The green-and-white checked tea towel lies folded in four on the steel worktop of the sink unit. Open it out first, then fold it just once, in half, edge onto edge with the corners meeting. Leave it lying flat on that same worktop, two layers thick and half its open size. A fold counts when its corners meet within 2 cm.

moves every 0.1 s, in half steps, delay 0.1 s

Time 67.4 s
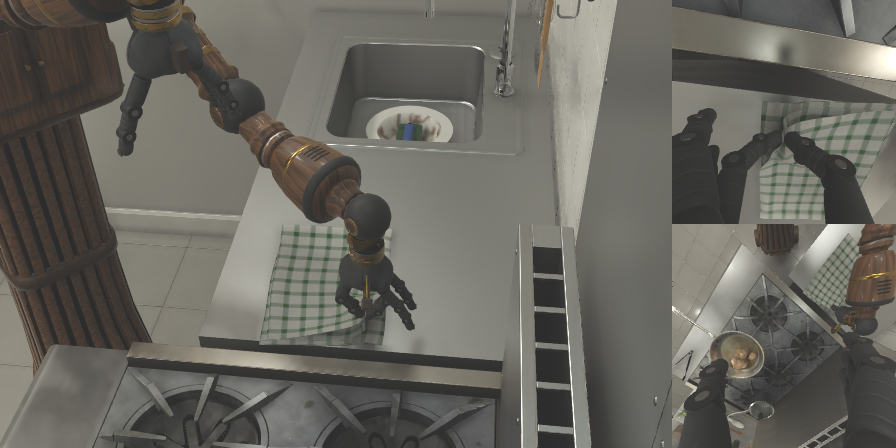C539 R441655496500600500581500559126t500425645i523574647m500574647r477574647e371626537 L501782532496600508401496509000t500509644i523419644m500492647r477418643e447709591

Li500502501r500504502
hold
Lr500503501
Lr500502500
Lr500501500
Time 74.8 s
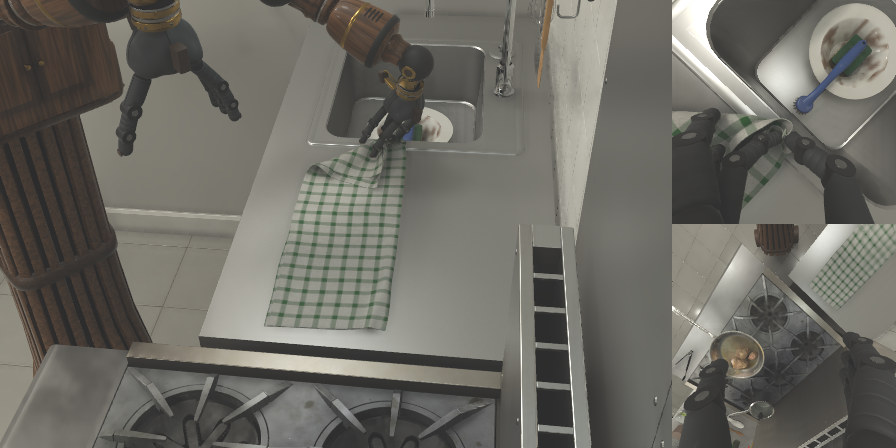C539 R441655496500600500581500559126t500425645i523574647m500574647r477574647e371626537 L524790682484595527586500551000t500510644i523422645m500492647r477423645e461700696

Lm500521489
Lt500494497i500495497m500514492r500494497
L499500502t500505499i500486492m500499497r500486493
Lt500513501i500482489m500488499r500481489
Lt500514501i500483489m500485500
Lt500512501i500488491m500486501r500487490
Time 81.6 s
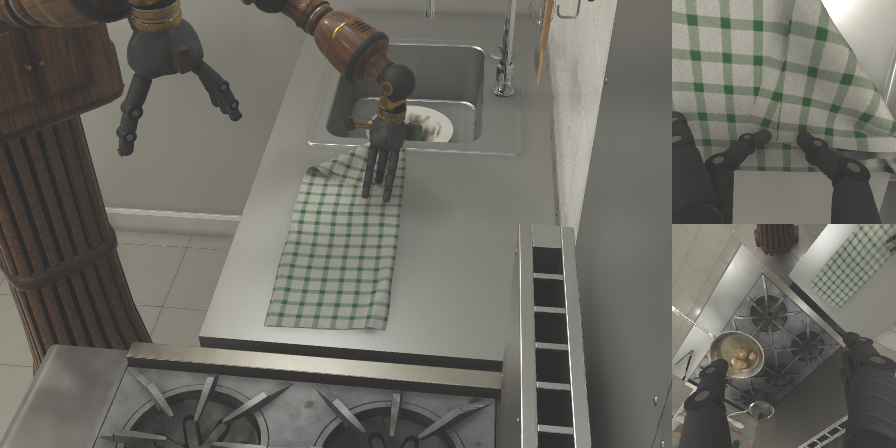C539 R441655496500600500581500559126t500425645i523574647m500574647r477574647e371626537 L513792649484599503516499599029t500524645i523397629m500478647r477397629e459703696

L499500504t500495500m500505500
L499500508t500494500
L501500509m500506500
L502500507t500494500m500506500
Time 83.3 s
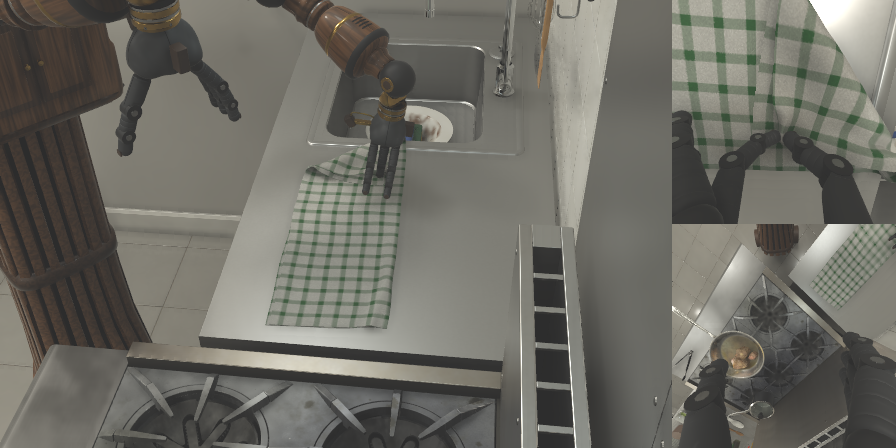C539 R441655496500600500581500559126t500425645i523574647m500574647r477574647e371626537 L513792652485599503516500599001t500508645i523402633m500489648r477402633e459701698

Li500507505r500506505
Li500507505r500506504
Lr500504503
L499494504502500501500i500505503r500503502
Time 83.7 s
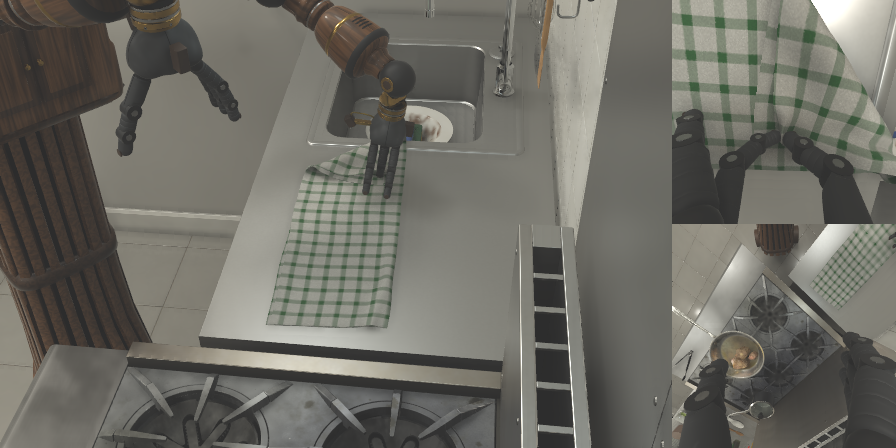C539 R441655496500600500581500559126t500425645i523574647m500574647r477574647e371626537 L513792652485599503516500599000t500508644i523409639m500490647r477409638e459701697

L499478504503502503500i500503502r500503502
L495462509508504509500r500501501
L488446517515506513500i500502501r500501501
L486452517513504513500i500501500
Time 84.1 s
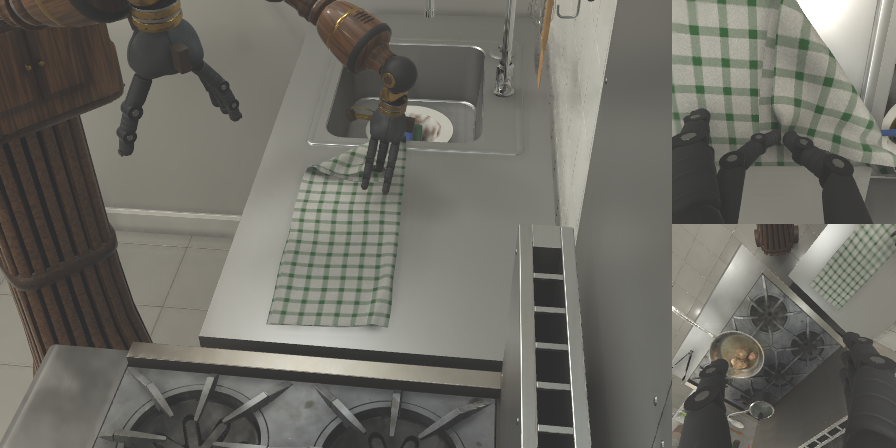C539 R441655496500600500581500559126t500425645i523574647m500574647r477574647e371626537 L513787653482598506517497598000t500508644i523413641m500490647r477412641e461697698

L491476508506502506500r500500499
Li500502501r500499499
Li500504502r500501500
Lr500505503
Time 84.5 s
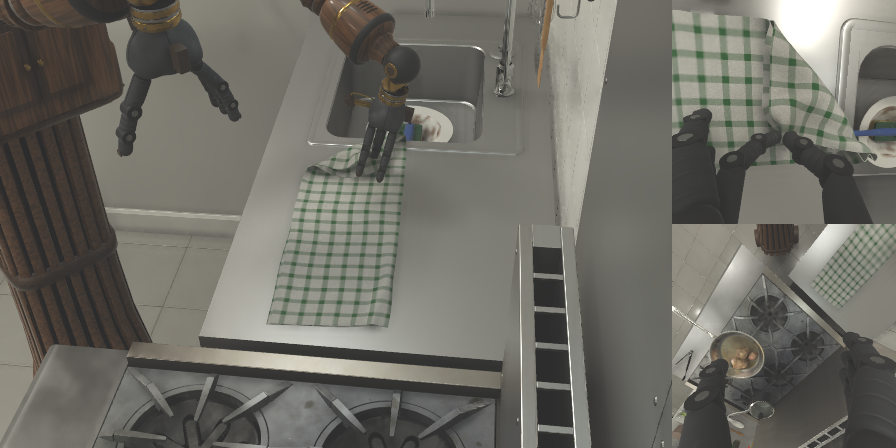C539 R441655496500600500581500559126t500425645i523574647m500574647r477574647e371626537 L511781655477596513520492598000t500508644i523415642m500490647r477412641e463693698

hold
Li500503501r500505503
hold
Li500503501r500501500
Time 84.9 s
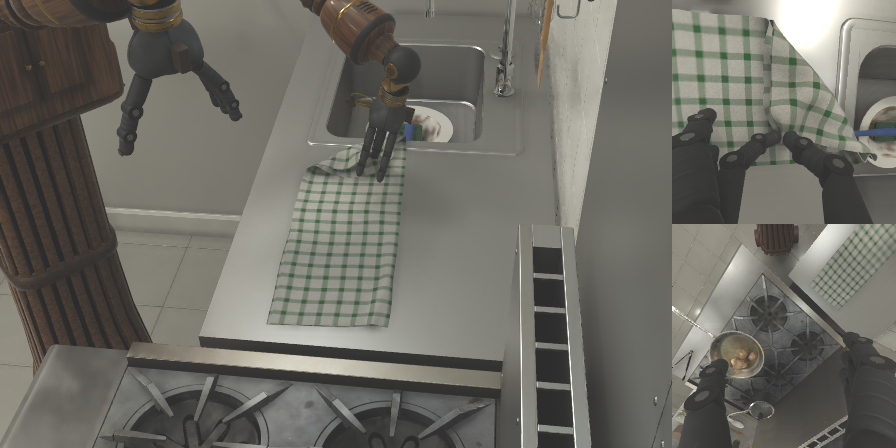C539 R441655496500600500581500559126t500425645i523574647m500574647r477574647e371626537 L511781655476596513520492598000t500508644i523419644m500490647r477417643e463693698

hold
Lr500501500
Lr500502501
Lr500503501
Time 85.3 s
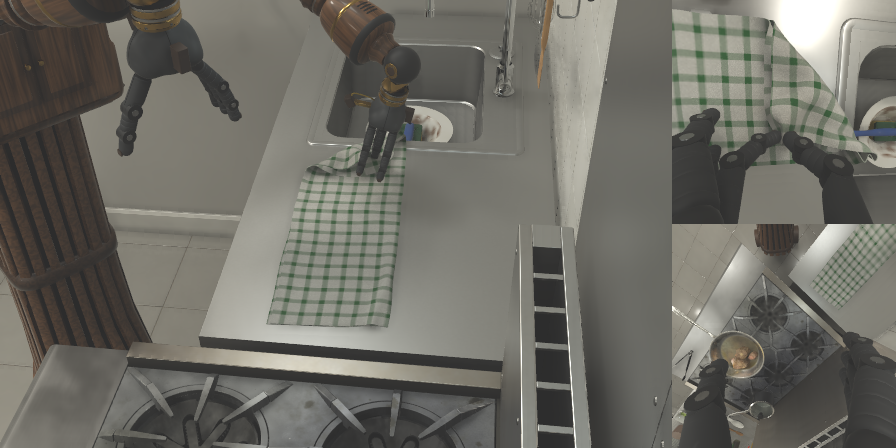C539 R441655496500600500581500559126t500425645i523574647m500574647r477574647e371626537 L511781655476596513520492598000t500508644i523422645m500490647r477418644e463693698

Lr500503501
hold
hold
hold
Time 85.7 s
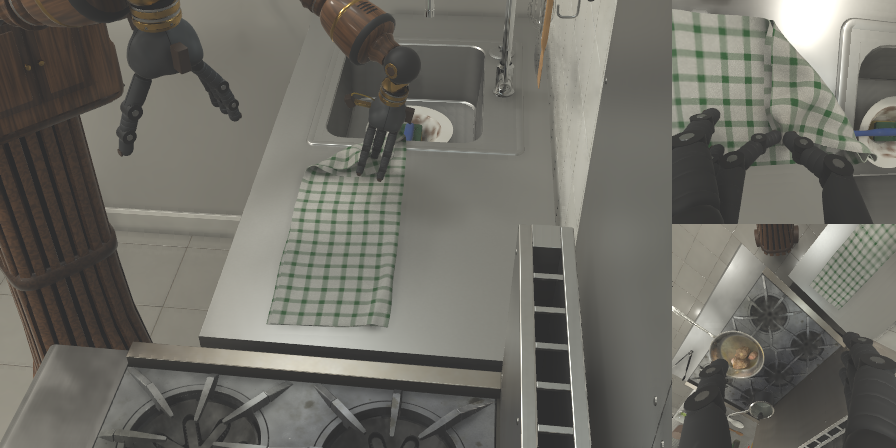C539 R441655496500600500581500559126t500425645i523574647m500574647r477574647e371626537 L511781655476596513520492598000t500508644i523422645m500490647r477422645e463693698

hold
hold
hold
hold
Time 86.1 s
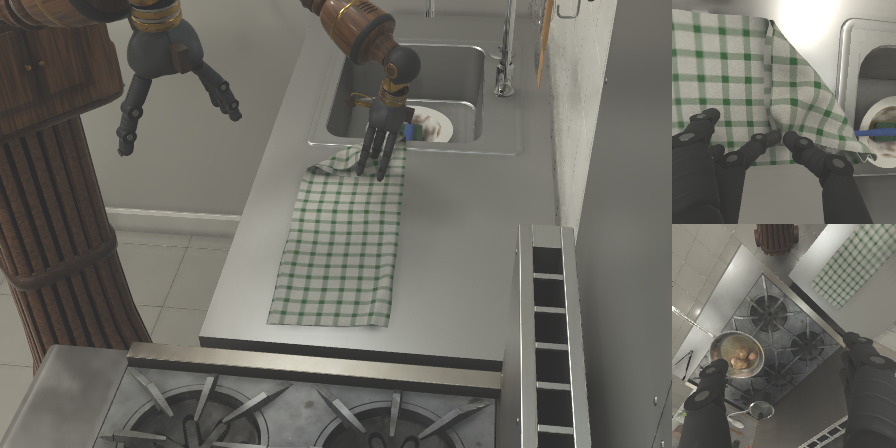C539 R441655496500600500581500559126t500425645i523574647m500574647r477574647e371626537 L511781655476596513520492598000t500508644i523422645m500490647r477422645e463693698

hold
hold
hold
hold
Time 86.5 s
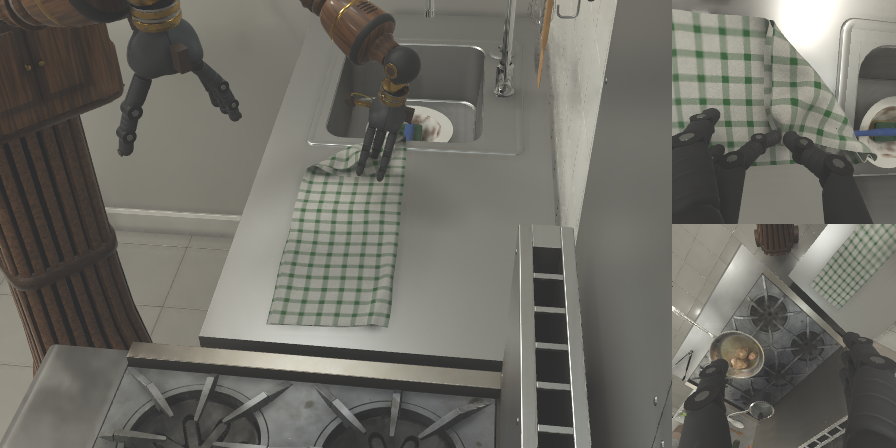C539 R441655496500600500581500559126t500425645i523574647m500574647r477574647e371626537 L511781655476596513520492598000t500508644i523422645m500490647r477422645e463693698

hold
hold
hold
hold
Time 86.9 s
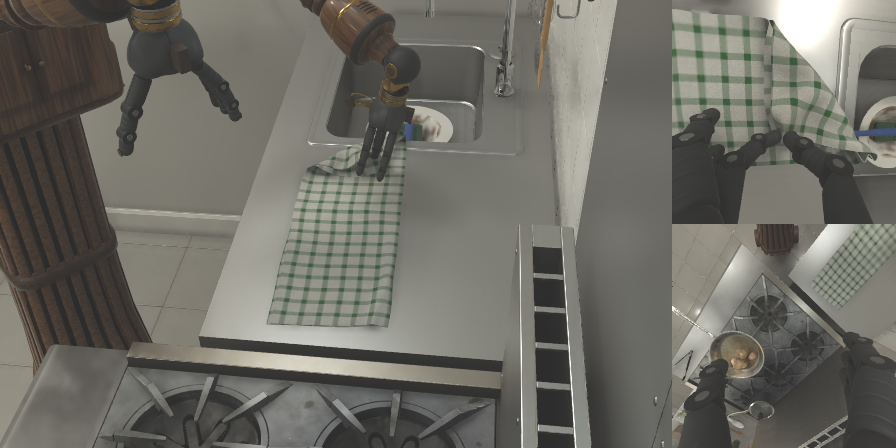C539 R441655496500600500581500559126t500425645i523574647m500574647r477574647e371626537 L511781655476596513520492598000t500508644i523422645m500490647r477422645e463693698

hold
hold
hold
hold
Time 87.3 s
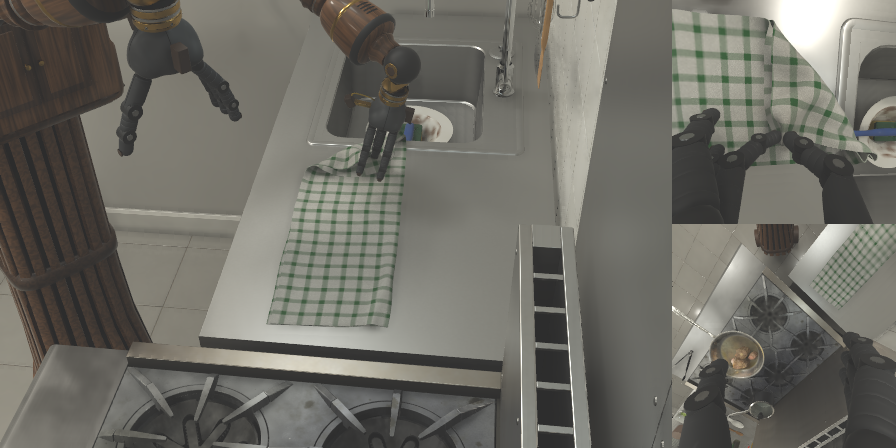C539 R441655496500600500581500559126t500425645i523574647m500574647r477574647e371626537 L511781655476596513520492598000t500508644i523422645m500490647r477422645e463693698

hold
hold
hold
hold
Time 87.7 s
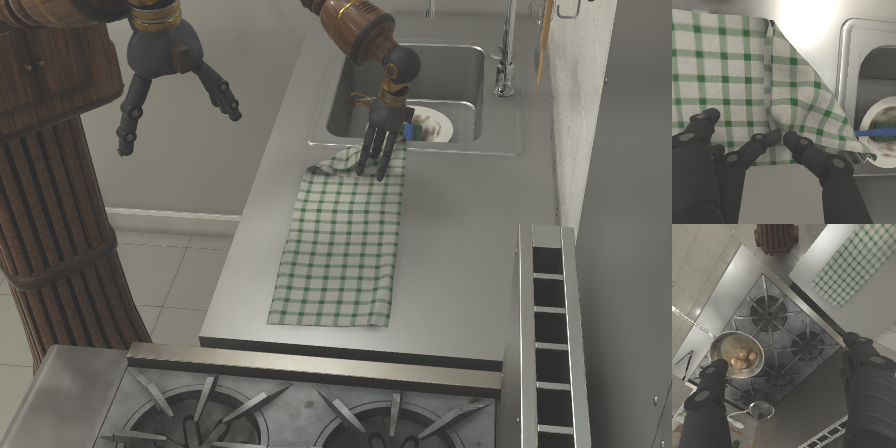C539 R441655496500600500581500559126t500425645i523574647m500574647r477574647e371626537 L511781655476596513520492598000t500508644i523422645m500490647r477422645e463693698

hold
hold
hold
hold
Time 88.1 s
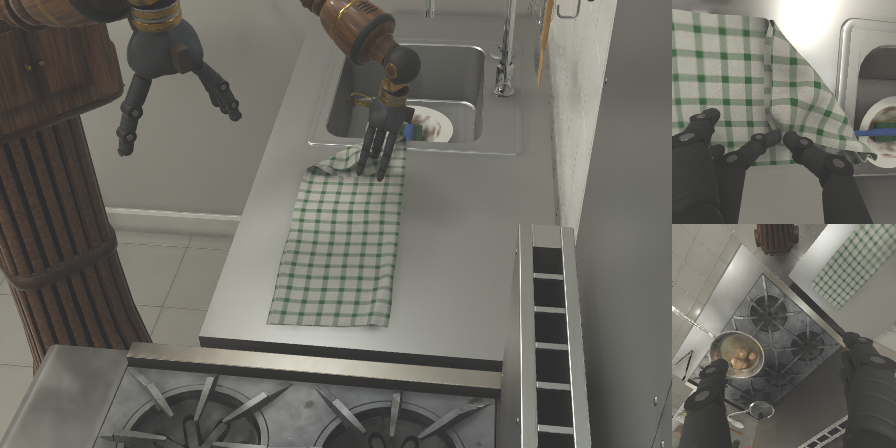C539 R441655496500600500581500559126t500425645i523574647m500574647r477574647e371626537 L511781655476596513520492598000t500508644i523422645m500490647r477422645e463693698

hold
hold
hold
hold
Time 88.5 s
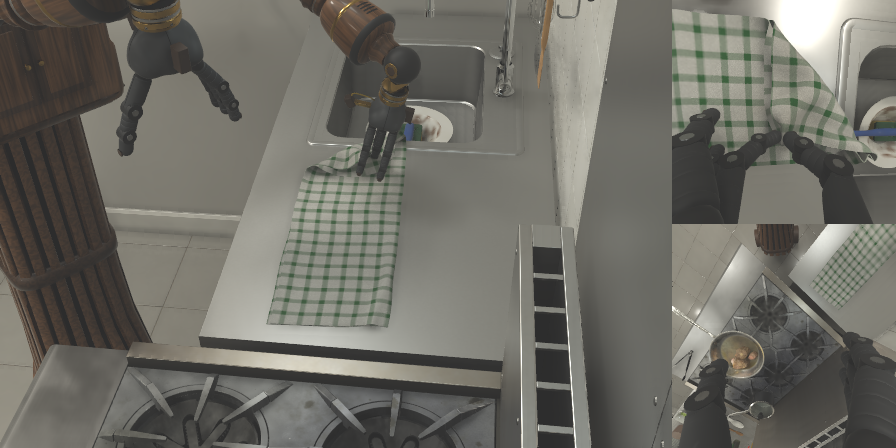C539 R441655496500600500581500559126t500425645i523574647m500574647r477574647e371626537 L511781655476596513520492598000t500508644i523422645m500490647r477422645e463693698

hold
hold
hold
hold
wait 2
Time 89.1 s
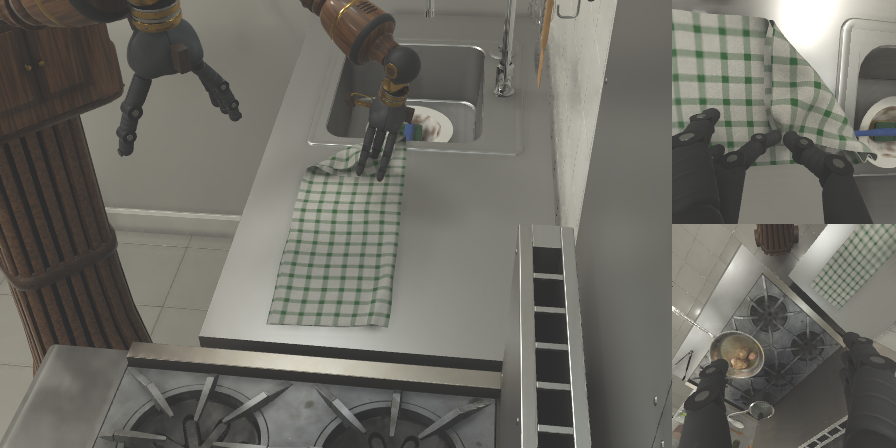C539 R441655496500600500581500559126t500425645i523574647m500574647r477574647e371626537 L511781655476596513520492598000t500508644i523422645m500490647r477422645e463693698

hold
hold
L486480517505506510500
L471460533512512523500
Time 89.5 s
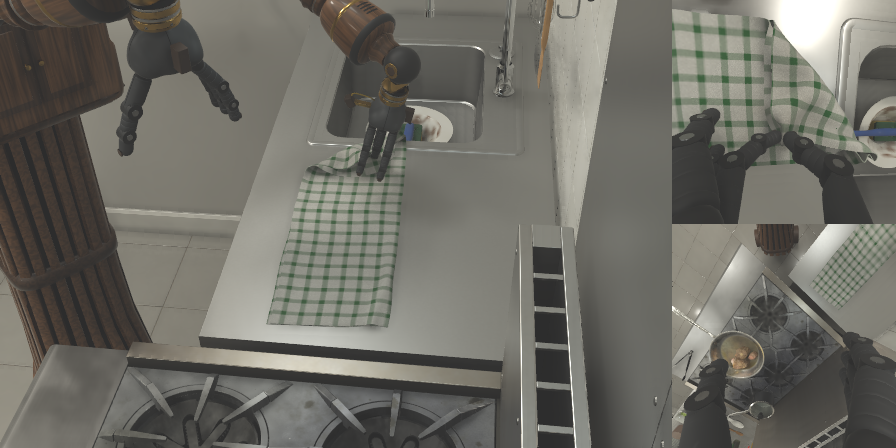C539 R441655496500600500581500559126t500425645i523574647m500574647r477574647e371626537 L511781656475596513520492598000t500508644i523422645m500490647r477422645e463693698

L466456541514514528500
L463462543514514530500
L462472547512512529500
L461482550512510529500
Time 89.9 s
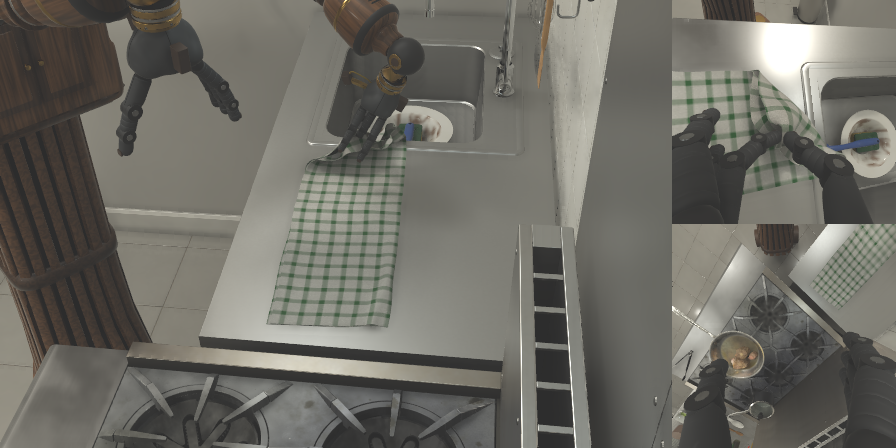C539 R441655496500600500581500559126t500425645i523574647m500574647r477574647e371626537 L503772665459587526533488594000t500508644i523422645m500490647r477422645e465688699

L459496554510506528500
L459510556509504526500
L459520556506502521500
L462526553505502518500
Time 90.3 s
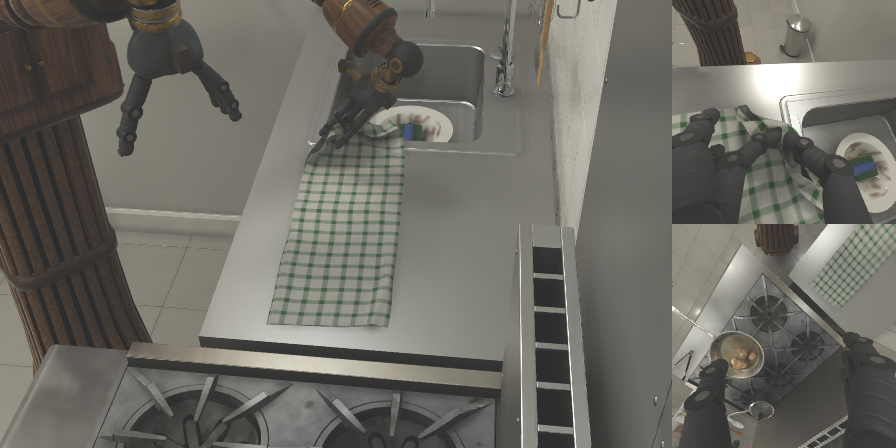C539 R441655496500600500581500559126t500425645i523574647m500574647r477574647e371626537 L494772677444576533539489591000t500508644i523422645m500490647r477422645e463688700

L469528545501500515500
L474530536498500512500
L478530531497500510500
L481530527498500508500
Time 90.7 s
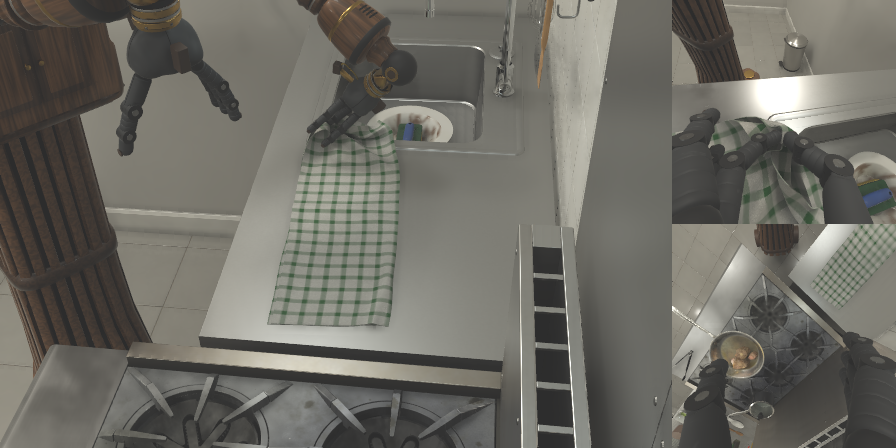C539 R441655496500600500581500559126t500425645i523574647m500574647r477574647e371626537 L487779686436569533540494591000t500508644i523422645m500490647r477422645e460693702

L484530524496502505500
L484532522497502503500
L484534524497500503500
L484530522497500503500
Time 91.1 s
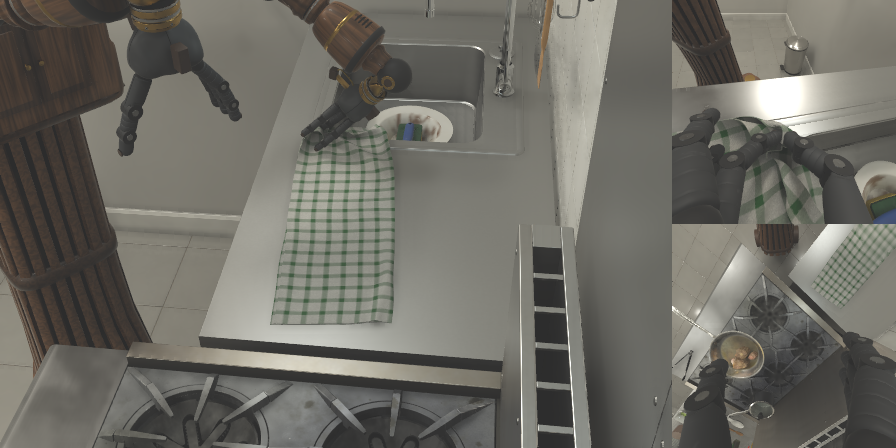C539 R441655496500600500581500559126t500425645i523574647m500574647r477574647e371626537 L483786692433567532541498591000t500508644i523422645m500490647r477422645e457699702

L490518511
hold
L500500500
hold
hold
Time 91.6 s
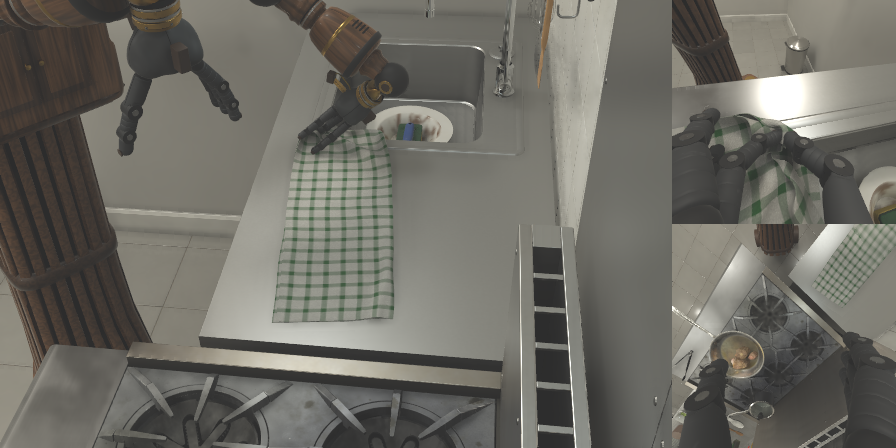C539 R441655496500600500581500559126t500425645i523574647m500574647r477574647e371626537 L482789694432567531541499591000t500508644i523422645m500490647r477422645e455702702

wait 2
L492500504
L487500508t500494496i500495498m500515492r500495498
L484498512t500507499i500486492m500498497r500486492
L484498512t500518500i500482489m500486499r500482489
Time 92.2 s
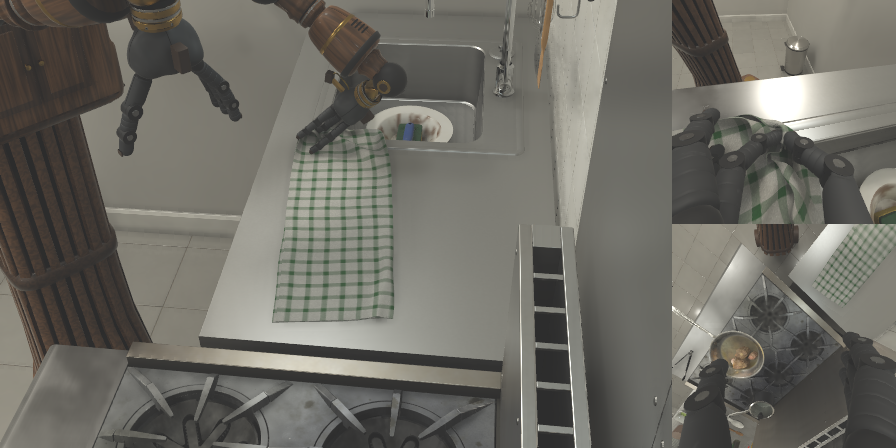C539 R441655496500600500581500559126t500425645i523574647m500574647r477574647e371626537 L480789695432567531541499591000t500508644i523421645m500490647r477421645e454701703

L486496510t500519501i500484489m500482500
L489490507t500516501i500486490r500489492
L498468499503500505500t500508501i500492494m500492501r500492494
L507446492505502510500t500503500i500495496m500498500
